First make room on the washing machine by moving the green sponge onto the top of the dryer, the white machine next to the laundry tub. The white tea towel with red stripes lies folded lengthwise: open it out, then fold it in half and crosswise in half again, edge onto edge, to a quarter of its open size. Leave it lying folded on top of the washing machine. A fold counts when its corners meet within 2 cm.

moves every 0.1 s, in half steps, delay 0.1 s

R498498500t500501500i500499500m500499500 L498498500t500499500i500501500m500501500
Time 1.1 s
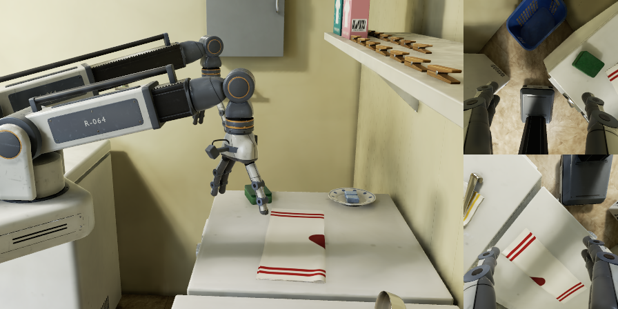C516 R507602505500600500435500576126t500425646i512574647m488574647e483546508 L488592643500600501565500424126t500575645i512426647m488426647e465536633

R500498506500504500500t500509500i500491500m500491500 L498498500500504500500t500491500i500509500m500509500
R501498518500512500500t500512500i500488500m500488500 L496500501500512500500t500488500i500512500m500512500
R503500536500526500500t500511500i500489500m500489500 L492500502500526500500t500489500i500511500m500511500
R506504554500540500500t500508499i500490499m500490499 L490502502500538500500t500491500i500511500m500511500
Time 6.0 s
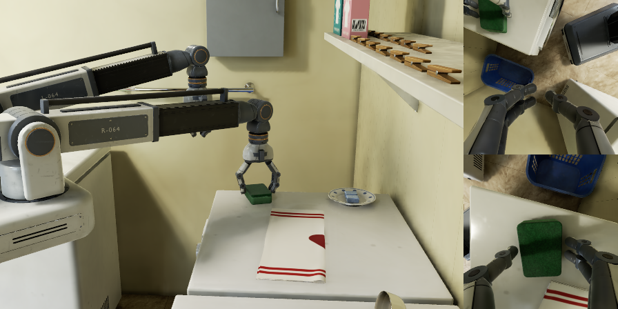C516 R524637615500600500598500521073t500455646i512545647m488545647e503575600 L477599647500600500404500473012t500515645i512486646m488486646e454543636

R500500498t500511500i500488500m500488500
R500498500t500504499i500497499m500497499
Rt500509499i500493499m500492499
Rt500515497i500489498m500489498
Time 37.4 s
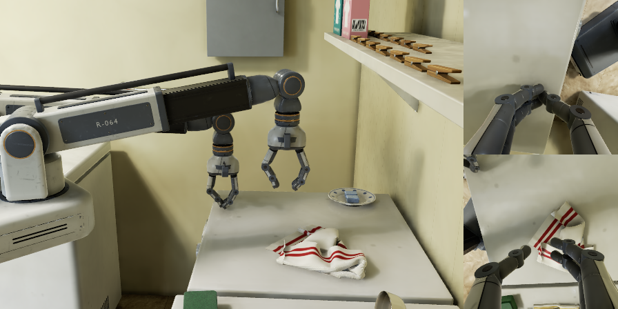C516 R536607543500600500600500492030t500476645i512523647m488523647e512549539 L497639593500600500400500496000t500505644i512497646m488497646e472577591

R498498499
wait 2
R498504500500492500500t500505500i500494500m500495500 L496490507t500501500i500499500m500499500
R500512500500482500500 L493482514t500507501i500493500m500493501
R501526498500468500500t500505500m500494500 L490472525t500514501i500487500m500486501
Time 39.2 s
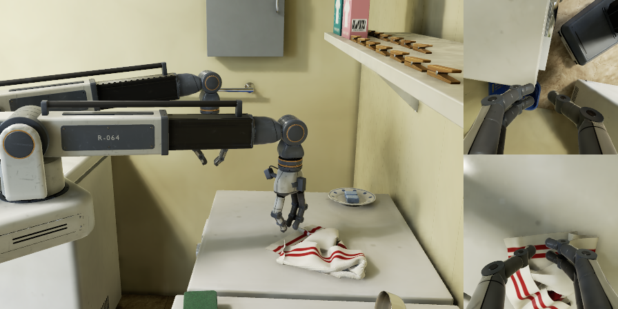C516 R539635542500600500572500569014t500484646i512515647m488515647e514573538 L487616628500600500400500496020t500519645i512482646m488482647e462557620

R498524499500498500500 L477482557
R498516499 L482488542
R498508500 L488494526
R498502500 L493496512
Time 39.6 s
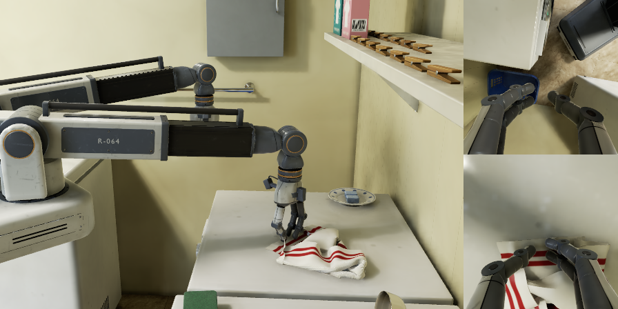C516 R539641542500600500570500571014t500484646i512515646m488515647e514578538 L482612640500600499400500496020t500519645i512482646m488482647e459554631

hold
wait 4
L500498498
hold
hold
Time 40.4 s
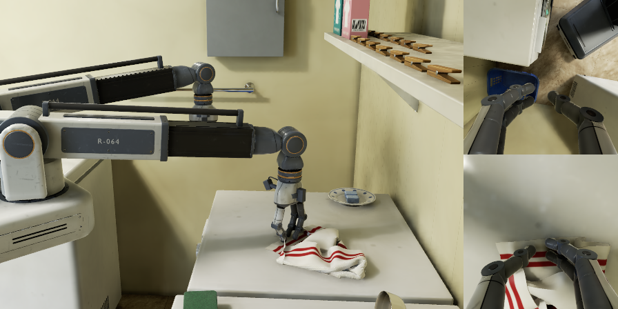C516 R539641542500600500570500571014t500484645i512515646m488515647e514578538 L481612642500600500400500496020t500519645i512482646m488482647e458554632

Ri500501501
hold
Rm500501500
R494500508
R489500515
R480500528500502500500
R475500539500504500500
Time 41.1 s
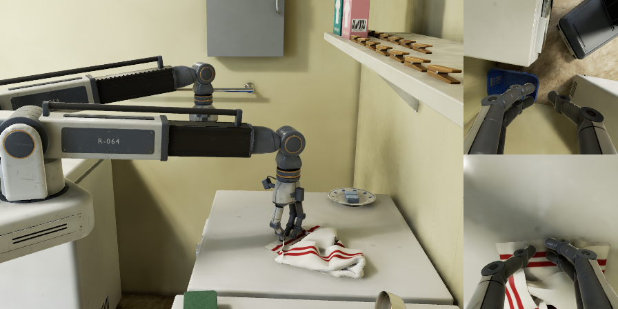C516 R538641544500600500571500571014t500484645i512515647m488515647e513578539 L482612642500600500400500496020t500519645i512482646m488482647e458554632

R471500547500506500500
R469500549
R470500551500504500500
R470500551500504500500m500499500
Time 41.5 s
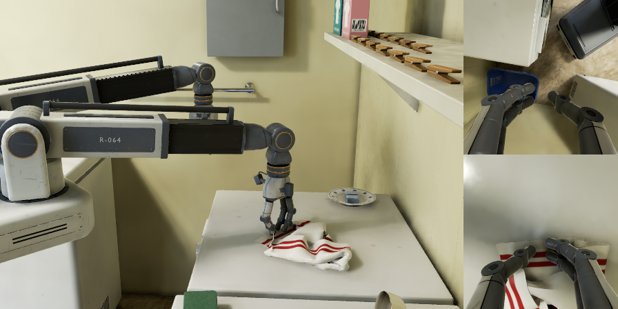C516 R532641553500600500573500569014t500484645i512514647m488515647e508578546 L482612642500600500400500496020t500519645i512482646m488482647e458554632

R470500551500506500500
R468500552
R467500550502504500500i500502500
R469500549502506500500
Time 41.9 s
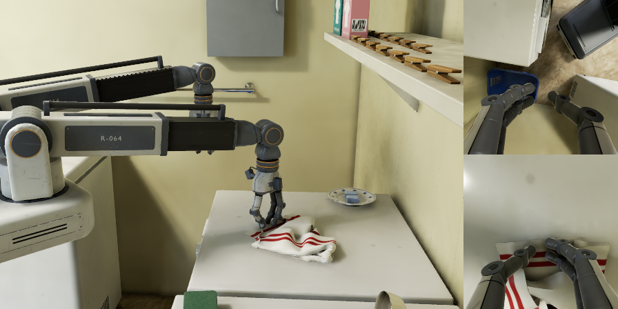C516 R526641563500600499575500566014t500484645i512514647m488515647e503578555 L482612642500600500400500496020t500519645i512482646m488482647e458554632

R470500551
R470500551500504500500
R467500550500504500500
R467500550500506502500i500501501
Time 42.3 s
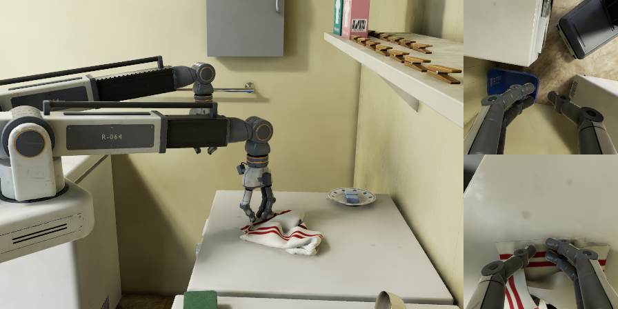C516 R520641574501600500577500564014t500484645i512516646m488515647e498578563 L482612642500600500400500496020t500519645i512482646m488482647e458554632

R469500549
R472500544500504500500m500501500
R478500535
R485500522502502500500
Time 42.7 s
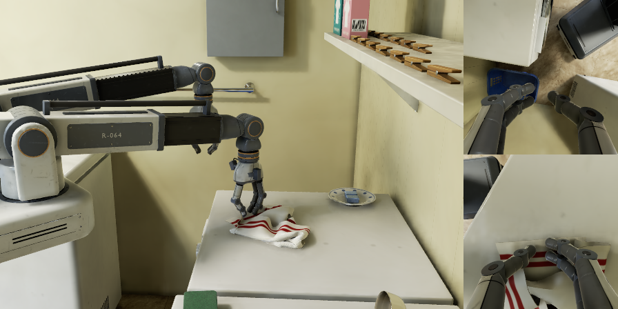C516 R515641583500600499579500561014t500484645i512515647m488515647e493578571 L482612642500600500400500496020t500519645i512482646m488482647e458554632

R491500513
hold
hold
hold
R498490500 L500498494
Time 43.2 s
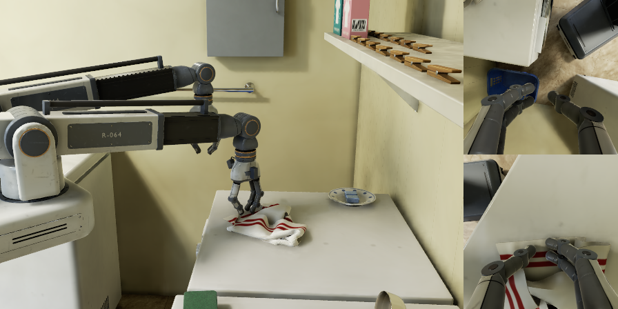C516 R513641585500600500579500561014t500484645i512515647m488515647e491578573 L482612642500600500400500496020t500519645i512482646m488482647e458554632

R498476500 L501500489
R500454500i500499500 L504502483
R501438496 L506502476
R509438487500492500500 L512504460
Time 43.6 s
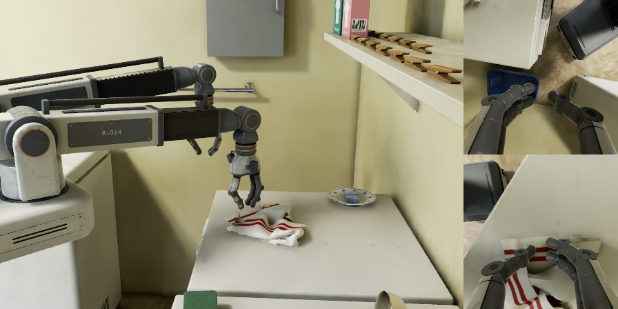C516 R513635585500600500579500561015t500484646i512516647m488515647e491574573 L482613639500600500400500496020t500519645i512482646m488482647e459554631

R520446474500482500500t500496500i500504499m500504500 L519508444
R537462460500470500500t500494500i500506500m500506500 L526512423
R548476446498462500500m500505500 L532514407
R557482438498456500500i500503500 L536516396
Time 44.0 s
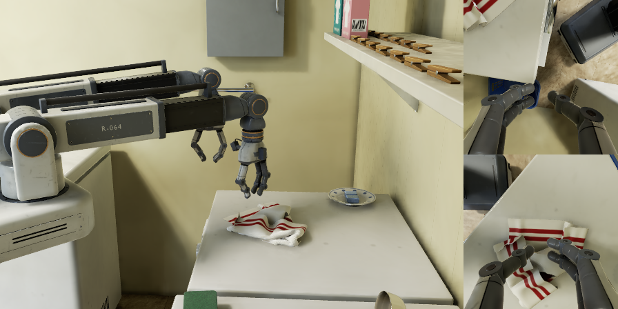C516 R519626579500600500569500573022t500480646i512519647m488519647e495565569 L487615626500600500400500496020t500519645i512482646m488482647e462556621

R558486436500454500500 L535516394
R555490441500458500500 L532518397498504500500
R551494448500464498500 L531520401498508500500
R544498456500470498500 L528522406498512499500
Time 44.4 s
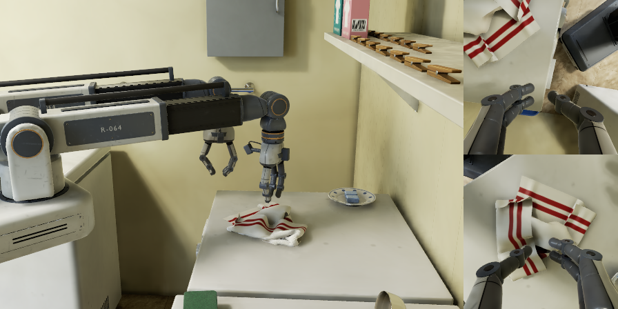C516 R533624565500600500540500591026t500478646i512521647m488521647e509563557 L496620602499600500400499498020t500519645i512482646m488482647e471561599

R538502463500476498500 L526520409497516497500
R533506467500482500500 L523522412498518499500
R531508469500484500500 L523524414498520499500
R530506472500484500500 L523522418498520499500
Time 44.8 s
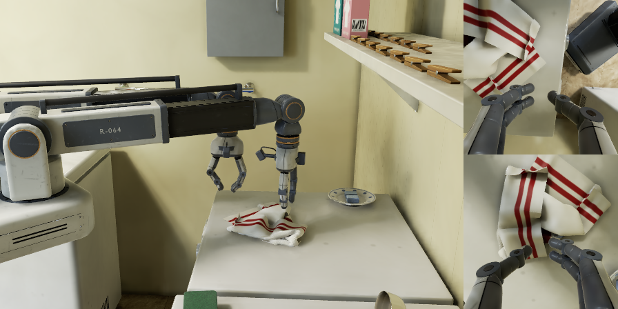C516 R540625559500600500528500596026t500478646i512521647m488521647e515564553 L501625586500600498400500509020t500519645i512482646m488482647e475564588

R529504474500484498500 L520518425496518499500
R521502478500488498500 L514514441498514499500
R513502486500492498500 L509510461498508499500
L501504481
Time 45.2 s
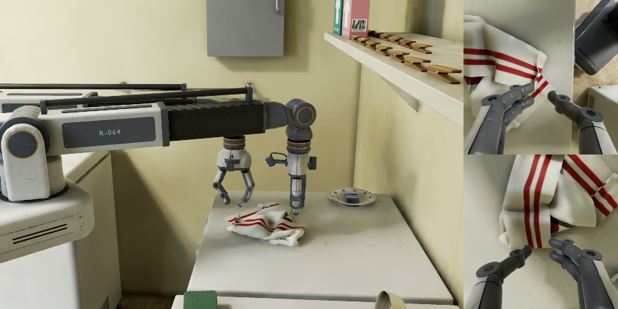C516 R546627554500600500518500598026t500478646i512521647m488521647e521565548 L506629571500600497402501521020t500519645i512482646m488482647e480568575

hold
R498496500500500500500
L498496500
hold
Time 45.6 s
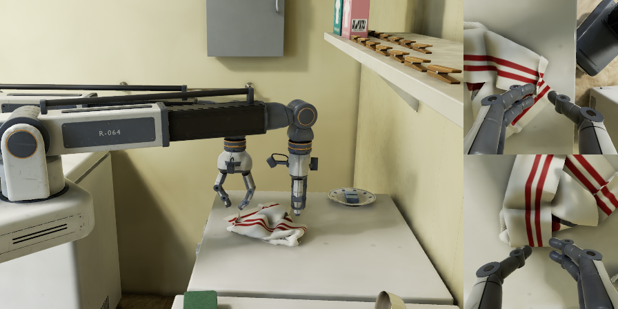C516 R546627553500600500517500599026t500478646i512521647m488521647e521566548 L506629570500600496402501521020t500519645i512482646m488482647e480569573

hold
hold
L497496503
L497496503500502500500
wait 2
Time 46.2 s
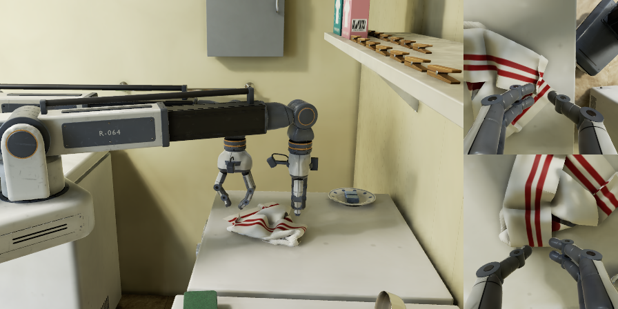C516 R546627553500600500517500599026t500478646i512521647m488521647e522566548 L506629570500600496402501522020t500519645i512482646m488482647e480568574

R497510497 L499504496502504500500t500501500
R495524495500502500500 L502512493504510499500t500497499i500502499m500503499
R494536493 L504520491504516499500t500499500i500501500m500501500
R494540493500502500500 L504522491504516501500t500498499i500502499m500502499
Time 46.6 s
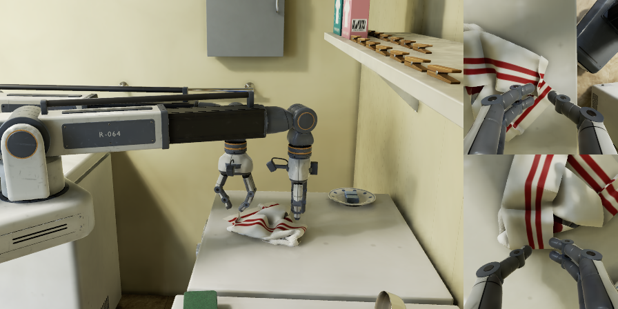C516 R546632553500600500518500598026t500478646i512521647m488521647e521570547 L507632569500600498404501528017t500518645i512483646m488484646e481571572

R497534495 L502522493504512501500t500496499i500503499m500503499
R497526497 L500520498i500503499m500504499
R498522499 L498518500
R498518500 L498516500t500502501i500498501m500498501
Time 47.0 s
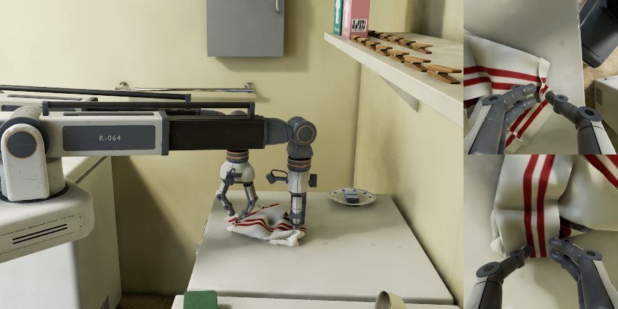C516 R546639552500600500518500598026t500478646i512521647m488521647e521576546 L507637568500600500406500534011t500515644i512485645m488487645e482575570

R498516500 L498514499
R496512501 L498510499
L498504500t500502501
L498500500m500499500
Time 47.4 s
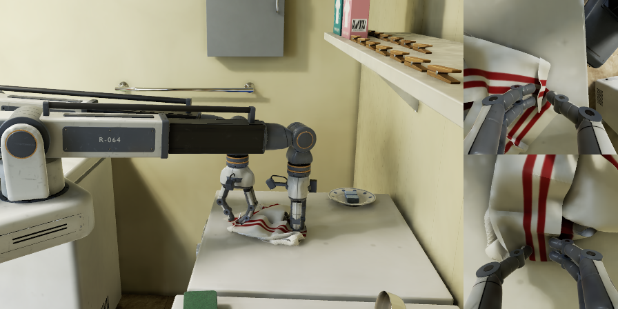C516 R546641552500600500518500598025t500478645i512520646m488521647e521578546 L507639568500600500406500533016t500517645i512483646m488484646e482577570

R498502500i500501501
hold
Ri500502501 L498498500
hold
L498500500
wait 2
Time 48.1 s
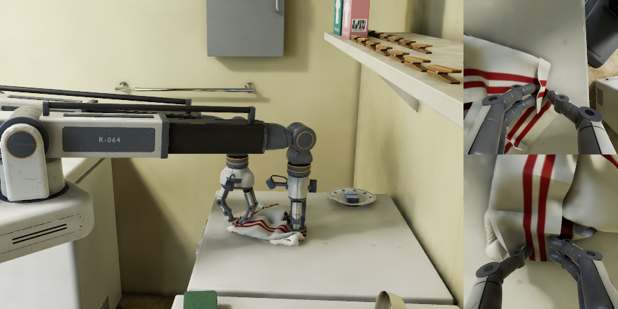C516 R546641552500600500518500598025t500478645i512520646m488521647e521578546 L507640568500600500406500533017t500518645i512483646m488484646e482578570

hold
Rt500505500i500496500m500495500 Lt500495500i500504500m500505500
hold
Ri500496500m500495500 Lt500495500
Rt500505500i500496500m500495500 Lt500495500i500504500m500505500
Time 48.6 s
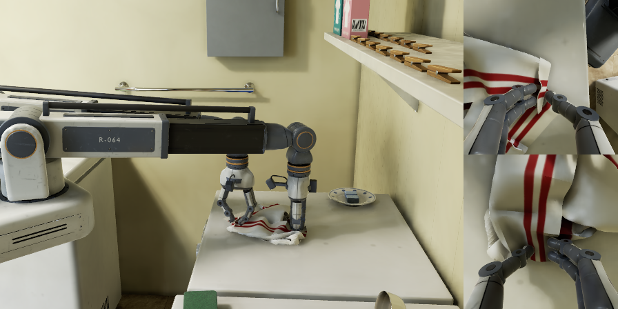C516 R546641552500600500518500598019t500482645i512518646m488517647e521578546 L507640568500600500406500533010t500514645i512486646m488487646e482578570

Rt500505500i500496500m500495500 Lt500495500i500504500m500505500
Rm500495500 Lt500495500i500504500m500505500
Rt500505500i500496501m500495500 Lt500495500i500504500m500505500
Rt500505500m500495500 Lt500495500i500504500m500505500
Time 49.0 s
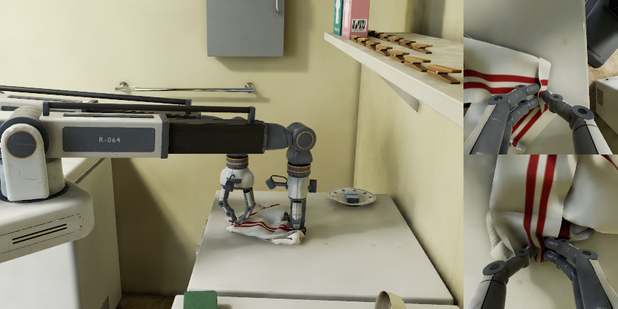C516 R546641552500600500518500598010t500486645i512514646m488512647e521578546 L507640568500600500406500533000t500509645i512490646m488492647e482578570

Ri500496500m500495500 Lt500495500i500504500m500505500
Rt500505500i500495500m500495500 Lt500495500i500505500m500506500
Rt500505500i500495500m500494500 Lt500495499i500505500m500506499
Rt500505500m500494500 Lt500498499i500506500
